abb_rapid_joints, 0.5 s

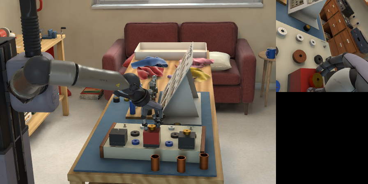R joints 138 54 36 105 -59 -36 -14, 518 -165 124, 0 -1 -100, 73 69 -1, 34, tips 12 16 105, 20 62 106, 6 63 105, -9 34 55. Torso joints 731. Base. Camera 663 -1568 718, -13 94 -31, 99 13 -3
MoveAbsJ [137.6,53.6,35.6,104.6,-58.6,-36.2,-14.3], vmax, fine, tool0;
g_MoveTo 34.2;
Set_thumb [12.5,15.9,104.5];
Set_index [19.9,62.3,105.8];
Set_middle [5.7,63.1,105.2];
Set_ring [-8.7,34.0,55.1];
Set_torso [730.9];
Set_base [0.0,0.0,0.0];

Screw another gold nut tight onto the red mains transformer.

MoveAbsJ [112.6,44.3,59.4,71.8,-33.0,-80.1,-90.8], vmax, fine, tool0;
Set_thumb [12.7,15.7,104.6];
Set_middle [5.7,63.0,105.3];
Set_ring [-8.8,34.0,55.2];
